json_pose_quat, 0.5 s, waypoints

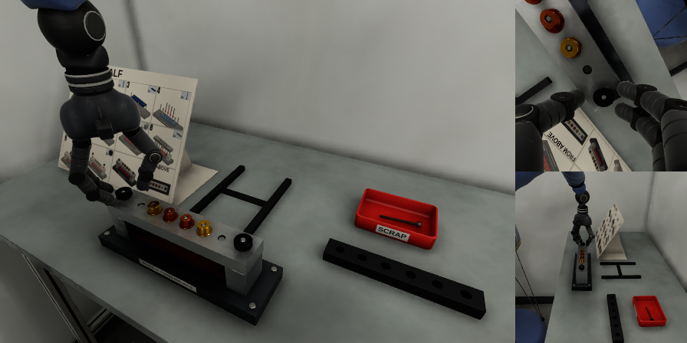R 583 4 129, 0 0 -100, -80 60 0, 39, tips 0 -32 176, 15 29 178, -15 29 178. Base. Camera 319 -420 435, 74 40 -54, 47 -88 -1
{"arm": {"position": [0.583, 0.004, 0.129], "rotation": [0.001, -0.450, 0.893, 0.000], "gripper": 0.039, "thumb": [0.000, -0.032, 0.176], "index": [0.015, 0.029, 0.178], "middle": [-0.015, 0.029, 0.178]}, "base": [0.000, 0.000, 0.000]}

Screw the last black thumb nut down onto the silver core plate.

{"arm": {"position": [0.583, 0.006, 0.128], "rotation": [0.001, -0.815, 0.580, -0.001], "index": [0.015, 0.030, 0.178], "middle": [-0.015, 0.029, 0.177]}}
